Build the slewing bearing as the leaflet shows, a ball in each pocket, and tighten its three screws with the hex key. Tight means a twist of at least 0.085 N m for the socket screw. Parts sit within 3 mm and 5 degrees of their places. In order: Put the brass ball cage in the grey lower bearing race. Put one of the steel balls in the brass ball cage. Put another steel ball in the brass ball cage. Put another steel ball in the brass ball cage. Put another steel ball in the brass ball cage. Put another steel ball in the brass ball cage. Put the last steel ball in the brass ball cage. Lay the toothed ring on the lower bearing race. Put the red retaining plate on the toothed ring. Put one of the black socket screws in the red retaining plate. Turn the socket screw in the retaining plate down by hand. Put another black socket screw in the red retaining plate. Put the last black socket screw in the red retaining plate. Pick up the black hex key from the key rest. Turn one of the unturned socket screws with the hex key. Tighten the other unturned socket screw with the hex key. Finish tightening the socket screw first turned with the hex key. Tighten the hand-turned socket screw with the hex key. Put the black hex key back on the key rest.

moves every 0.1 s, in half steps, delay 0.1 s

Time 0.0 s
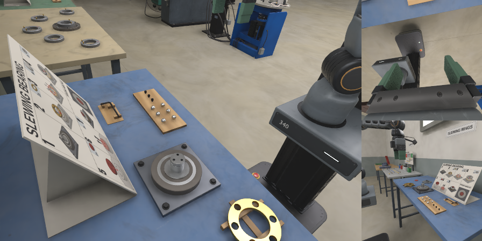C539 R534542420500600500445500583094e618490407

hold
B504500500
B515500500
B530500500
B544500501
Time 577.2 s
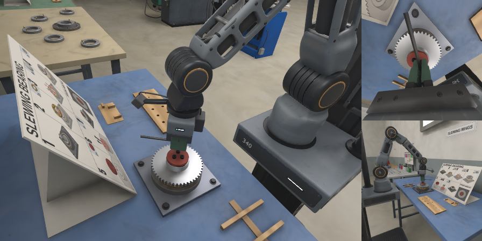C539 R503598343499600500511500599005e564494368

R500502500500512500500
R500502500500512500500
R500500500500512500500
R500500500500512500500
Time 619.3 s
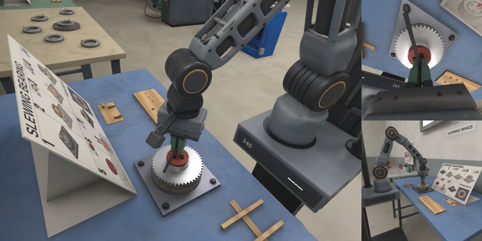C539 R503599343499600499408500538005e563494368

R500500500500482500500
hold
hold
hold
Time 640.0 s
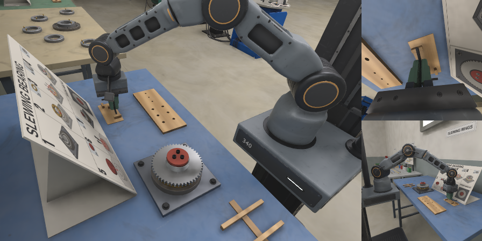C539 R448615402500600501409500458005e523527390

R500512502500484502500
R500512500500490500500
R500508500500494500500
R500504500
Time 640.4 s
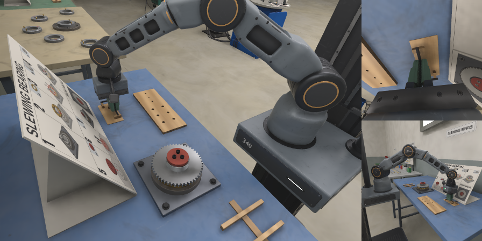C539 R448618403500600501414500449005e522529390

hold
R500500500
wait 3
R500502500
R500504500500498500500
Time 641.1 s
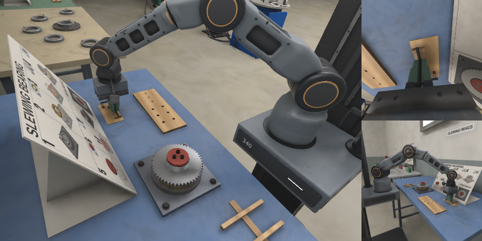C539 R448618403500600501415500448005e522529390

R500504500
R500504500
R500504500
R500504498
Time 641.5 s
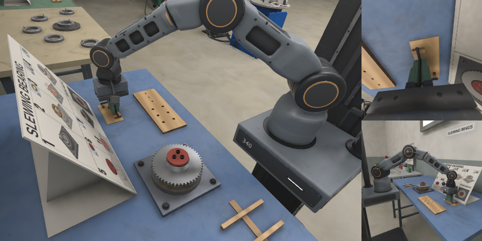C539 R448619403500600501415500447005e522529390

R500500500
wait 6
R500500498
R500502498
hold
R500502500500500500515
R500502500500500500511
hold
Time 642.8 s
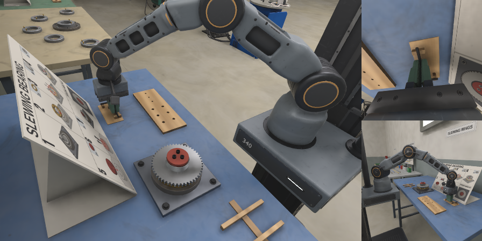C539 R448619403500600500415500447005e522530390

R500502500
hold
hold
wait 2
R500484500500500500510
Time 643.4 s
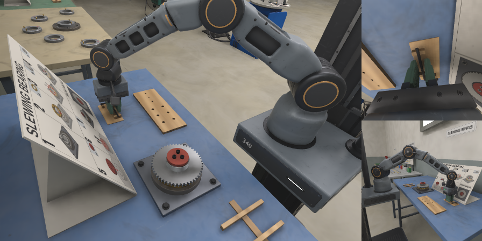C539 R448619403500600500415500447016e522530390

R502468500500500500538
R510446505
R524432508500500500540
R537424513500500500540
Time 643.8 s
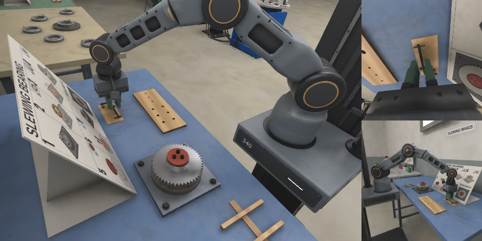C539 R449613403500600500415500447016e524526390

R547426513500500500540
R553430514500500498540
R555434512500500498540
R553444512500500498540
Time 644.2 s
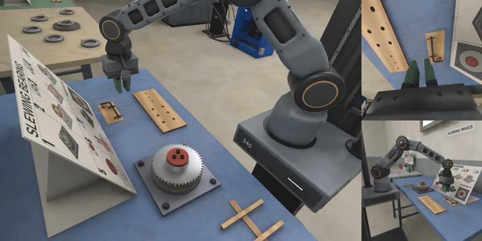C539 R458598406499600501415500447018e534513390

R549454510500500500540
R541468509500500500540
R532478506500500500540
R522486504500500498540
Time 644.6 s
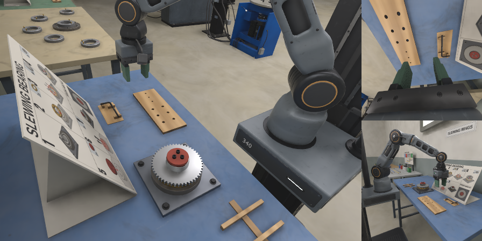C539 R468588408499600501415500447054e544504389

R514492503
R508496503
hold
hold
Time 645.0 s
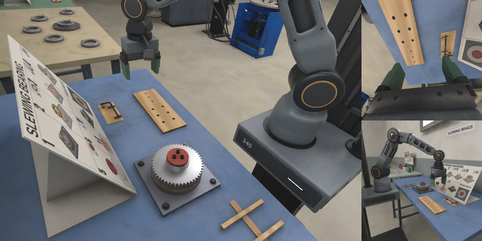C539 R472586408500600501415500447090e547502389

hold
hold
hold
hold
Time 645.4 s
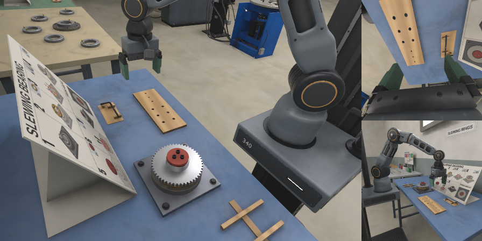C539 R472586408500600501415500447094e547502389

hold
hold
hold
hold
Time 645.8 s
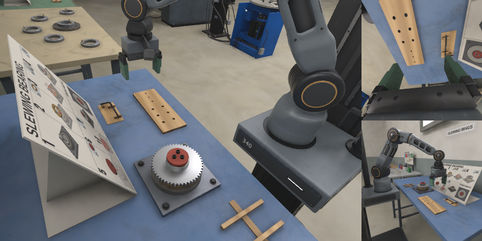C539 R472586408500600501415500447094e547502389

done
